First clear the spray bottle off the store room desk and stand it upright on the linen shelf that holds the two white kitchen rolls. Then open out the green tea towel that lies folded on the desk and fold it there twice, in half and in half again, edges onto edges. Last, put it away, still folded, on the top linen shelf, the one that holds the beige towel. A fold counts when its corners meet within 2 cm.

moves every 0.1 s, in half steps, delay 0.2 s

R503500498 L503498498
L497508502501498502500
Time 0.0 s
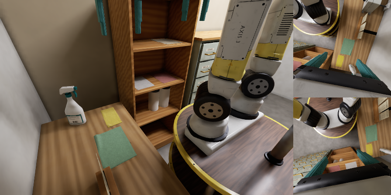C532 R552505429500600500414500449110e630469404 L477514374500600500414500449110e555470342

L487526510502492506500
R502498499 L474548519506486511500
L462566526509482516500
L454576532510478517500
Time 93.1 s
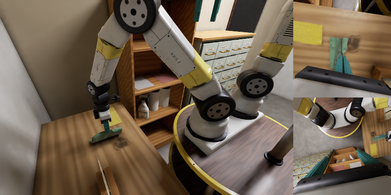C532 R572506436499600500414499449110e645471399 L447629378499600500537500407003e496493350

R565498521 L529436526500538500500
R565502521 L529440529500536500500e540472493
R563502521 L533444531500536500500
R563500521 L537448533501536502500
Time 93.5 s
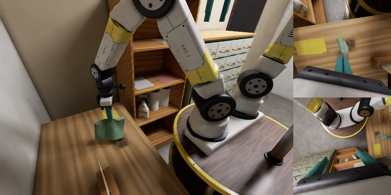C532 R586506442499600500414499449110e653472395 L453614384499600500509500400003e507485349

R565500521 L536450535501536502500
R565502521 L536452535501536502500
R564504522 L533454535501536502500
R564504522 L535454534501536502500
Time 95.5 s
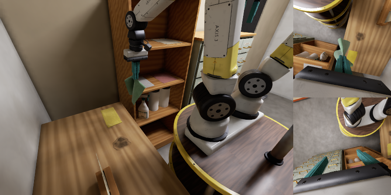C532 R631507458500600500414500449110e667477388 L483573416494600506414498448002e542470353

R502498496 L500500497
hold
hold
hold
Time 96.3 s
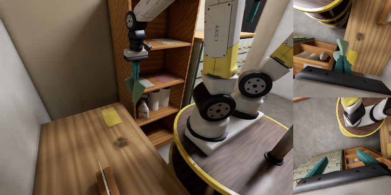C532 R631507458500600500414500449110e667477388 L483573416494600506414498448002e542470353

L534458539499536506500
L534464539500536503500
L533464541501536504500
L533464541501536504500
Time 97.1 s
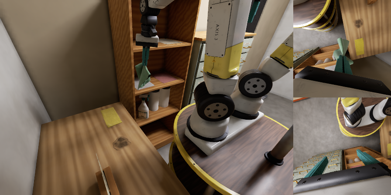C532 R631507458500600500414500449110e667477388 L497557434490599509400490500002e546470353

L530470540502536506500
L531472542500536507500
L531470542500536507500
L531468542500536507500
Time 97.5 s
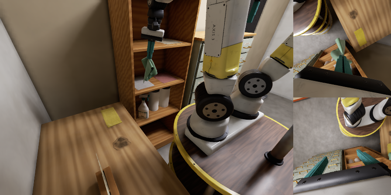C532 R631507458500600500414500449110e667477388 L504551444488598513405485527002e545470354

L531468542500536507500
L532470543500536507500
L533472541500536507500e461510519
L533472541500536507500e460510520
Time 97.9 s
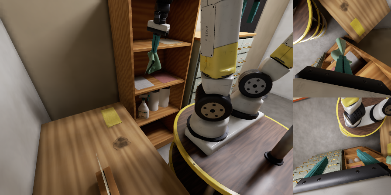C532 R631507458500600500414500449110e667477388 L511544454487598516417480552002e540471357

L530470540500534507500
L534468542500536507500
L530470540502534506500
L527476537501530504500
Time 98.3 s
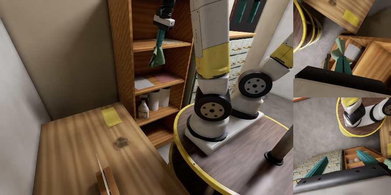C532 R631507458500600500414500449110e667477388 L518537464486597519436476573002e532473362

L519482526501522504500
L511488514501514504500
L505494504501508502500
hold
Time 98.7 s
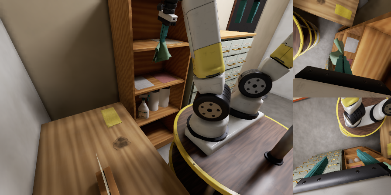C532 R631507458500600500414500449110e667477388 L522533470486597522450474583002e528475367

hold
hold
hold
hold
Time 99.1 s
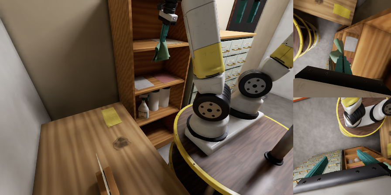C532 R631507458500600500414500449110e667477388 L522533470487596523452474583002e528475367

L499500496
hold
L499498496
hold
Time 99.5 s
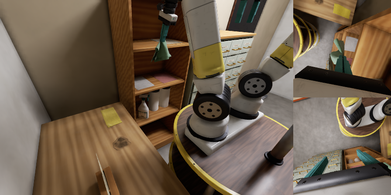C532 R631507458500600500414500449110e667477388 L522533470487596523452474583002e528475367

hold
hold
hold
hold
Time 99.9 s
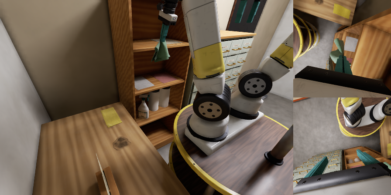C532 R631507458500600500414500449110e667477388 L522533470487596523452474583002e528475367

hold
hold
hold
hold
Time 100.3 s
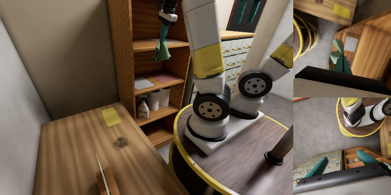C532 R631507458500600500414500449110e667477388 L522533470487596523452474583002e528475367

hold
hold
hold
hold
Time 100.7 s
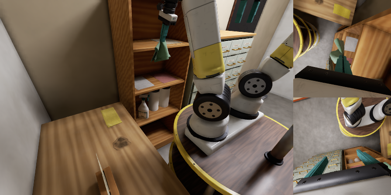C532 R631507458500600500414500449110e667477388 L522533470487596523452474583002e528475367

hold
hold
hold
hold
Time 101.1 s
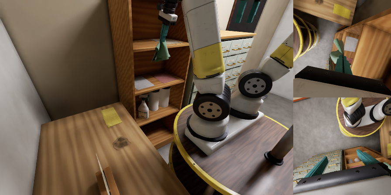C532 R631507458500600500414500449110e667477388 L522533470487596523452474583002e528475367

hold
hold
hold
hold
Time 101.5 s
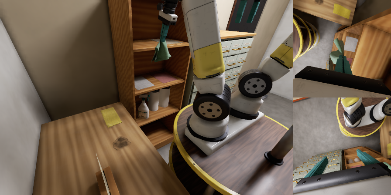C532 R631507458500600500414500449110e667477388 L522533470487596523452474583002e528475367

hold
hold
hold
L497512482499494498500
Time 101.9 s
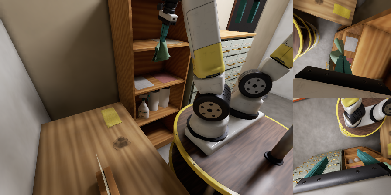C532 R631507458500600500414500449110e667477388 L522533470487596523452474583002e528475367

L495526466496486495500
L492540452496476491500
L490554440494468489500
L490564433494466489500
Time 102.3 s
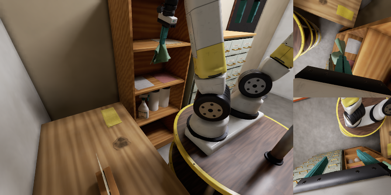C532 R631507458500600500414500449110e667477388 L521539464488597519442477578002e531474363

L492566432494464489500
L493566433494464489500
L494568438494464492500
L493570443494464492500
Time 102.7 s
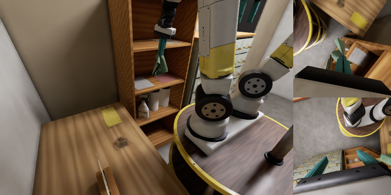C532 R631507458500600500414500449110e667477388 L519554450492599512421486560002e542471356

L491572447497464492500
L489574451497462492500
L488576457496462495500
L487580462496464495500
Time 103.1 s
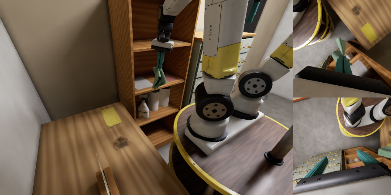C532 R631507458500600500414500449110e667477388 L517571438495600507407493535002e544470355

L488582464496464495500
L488582464498462497500
L488580464498462497500e443516510
L488582464498464497500
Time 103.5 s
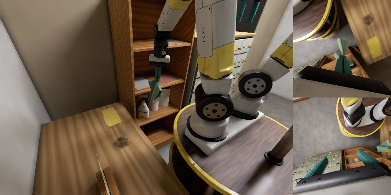C532 R631507458500600500414500449110e667477388 L514589430497600503400497507002e534472357

L485586463499464498500
L487590465497462500500
L485594466497462500500
L483596467498466501500
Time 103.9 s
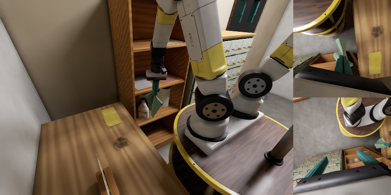C532 R631507458500600500414500449110e667477388 L511609423499600500402499479002e520478362

L483594467499468506500
L476590468497472510500e454540562
L465584466494478512500e460542564
L451566461493484515500e474534556
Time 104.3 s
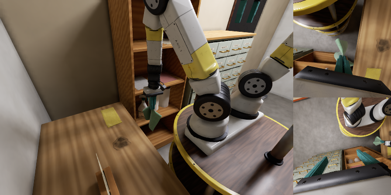C532 R631507458500600500414500449110e667477388 L506631416496600497410496456002e508486373

L442544456491492519500e486524542
L436528453489498523500e489520533
L430520452486500525500
L431516454486500525500
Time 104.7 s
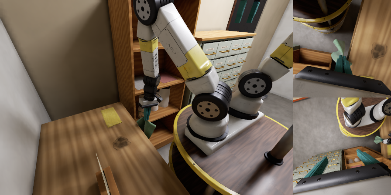C532 R631507458500600500414500449110e667477388 L495643407485598490415482450002e503493383

L437512455486500525500
L437510455487500527500
L436508458486500528500
L440508460486500525500
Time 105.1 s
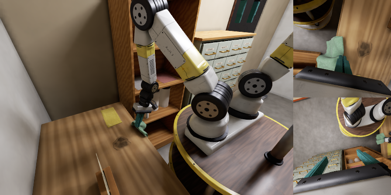C532 R631507458500600500414500449110e667477388 L480646397467593481420462453002e499498388

L441506461487500522500
L445504463488500521500
L449502465488500521500
L452502466488500521500
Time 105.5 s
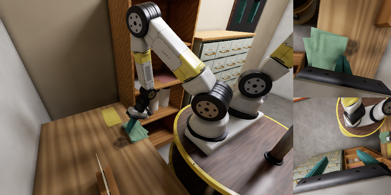C532 R631507458500600500414500449110e667477388 L467648388453583472428445458002e495505392

L452502466490500520500
L457500469490500517500
L465500473492500513500
L479500485496500508500
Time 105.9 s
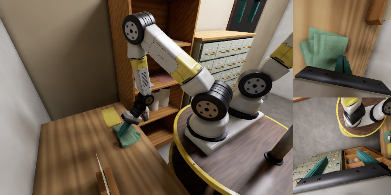C532 R631507458500600500414500449110e667477388 L457649381442573465437432463002e490512395

hold
L500498497
hold
hold
hold
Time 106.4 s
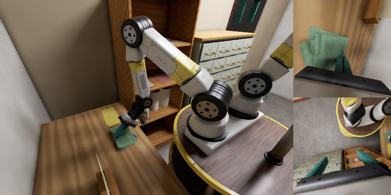C532 R631507458500600500414500449110e667477388 L454649379439571464439429464002e489514396

L498494497500500500528
L492488493
L490486493
L488488491
L482494489498500501500
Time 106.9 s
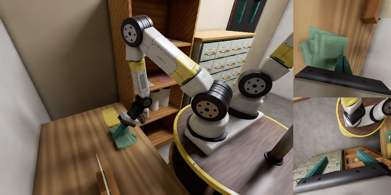C532 R631507458500600500414500449110e667477388 L453647378439571464439429464019e490512394

L475496486498502501500
L478486491499506496500
L484472499499510488500
L494462509499516478500
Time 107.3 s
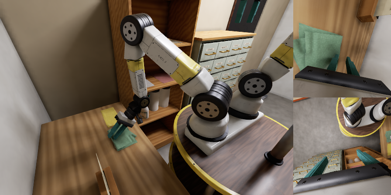C532 R631507458500600500414500449110e667477388 L448646376439570464439429466030e490509391

L501460519500520473500
L501468522501522472500
L498478521503524473505
L499484518502526476500
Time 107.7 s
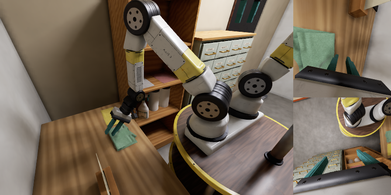C532 R631507458500600500414500449110e667477388 L447638379447580471424440475030e498497383

L497488520502528476500
L496490518504528475500
L494492519504528475505
L496494518502528476497
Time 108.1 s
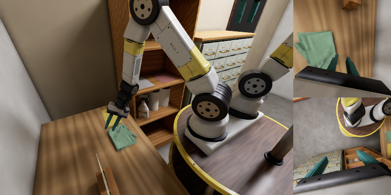C532 R631507458500600500414500449110e667477388 L446635384459589482410457491035e502492378

L495494516503528478500
L495496516505528476500
L496496515504528475500
L499496516504528475500
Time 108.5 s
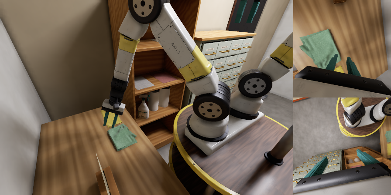C532 R631507458500600500414500449110e667477388 L445634388473596491404473510032e498492367

L497494517505528476500
L497496517503528478500
L498496514503526480500
L500496510504520485500
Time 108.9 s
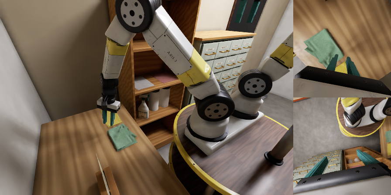C532 R631507458500600500414500449110e667477388 L443633392490599498405491529032e491498355

L501496504503512490500
L501498502501506494500
hold
hold
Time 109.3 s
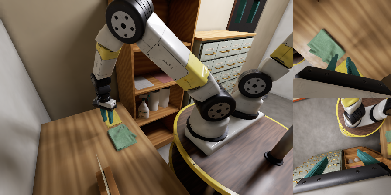C532 R631507458500600500414500449110e667477388 L443632394500600500409500541032e487501351

hold
hold
hold
L503498500
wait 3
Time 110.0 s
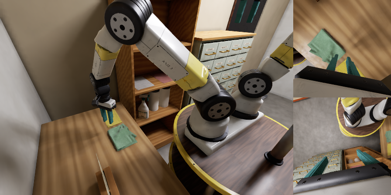C532 R631507458500600500414500449110e667477388 L443632394500600500409500542032e487501351

L520504500500506500540
L538510501500512500540
L559516506501518502540
L579520509501524502540
